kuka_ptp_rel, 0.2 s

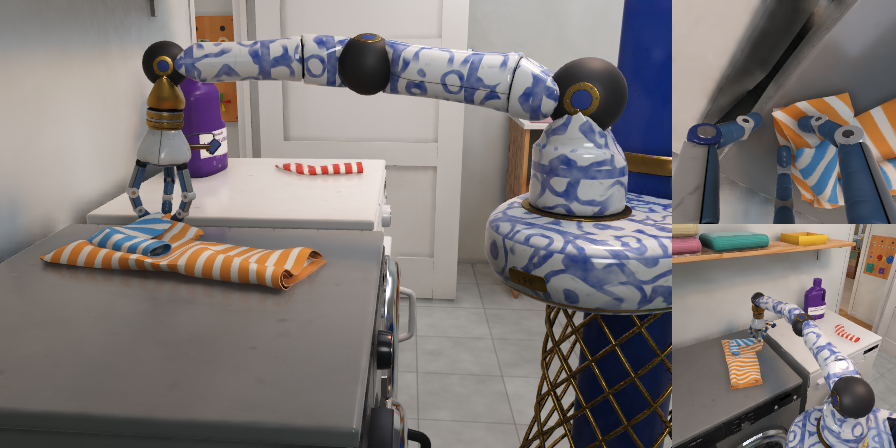R joints -115 -81 -106 34 -73 83 -87, 505 -511 882, 7 -8 -99, 58 81 -2, 43, tips 0 -36 147, 23 13 147, -22 13 147. Torso joints 526. Camera 962 535 1181, -60 -75 -28, -78 63 -1

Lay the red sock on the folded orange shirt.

PTP_REL {A1 -0.13, A2 0.36, A3 0.11, A4 -0.30, A5 0.12, A6 0.45, A7 -0.16}
GRIP(43.3)
